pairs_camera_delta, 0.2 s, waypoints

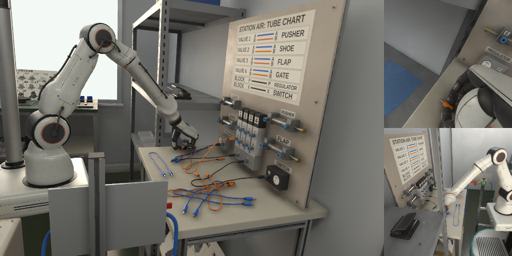R -49 117 1399, -18 89 42, 90 -3 43, 1, tips 25 50 154, 26 82 156, 9 61 105, -14 57 94, -30 55 85. Base. Camera 1311, 8 -97 -24

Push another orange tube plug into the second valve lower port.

position x=+0 y=+1 z=-1 grip=-1 thumb thumb_x=+0 thumb_y=+3 thumb_z=+0 index index_x=+1 index_y=-5 index_z=+0 middle middle_x=+0 middle_y=+0 middle_z=+0 ring ring_x=+0 ring_y=+0 ring_z=+0 little little_x=+0 little_y=+0 little_z=+0 | base forward=+0 left=+0 turn_left=+0.0
